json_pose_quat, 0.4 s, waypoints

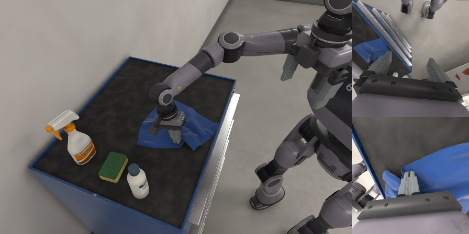R 570 -266 891, -15 19 -97, 72 -65 -24, 2. L 338 -49 1228, 0 0 -100, 0 100 0, 94. Camera 756 214 1595, -24 -62 -75, -92 39 -3
{"right": {"position": [0.570, -0.266, 0.891], "rotation": [0.118, -0.908, -0.401, 0.028], "gripper": 0.002}, "left": {"position": [0.338, -0.049, 1.228], "rotation": [0.000, -0.001, 1.000, 0.000], "gripper": 0.094}}

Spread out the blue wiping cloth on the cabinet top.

{"right": {"position": [0.570, -0.265, 0.891], "rotation": [0.116, -0.908, -0.402, 0.027], "gripper": 0.016}}
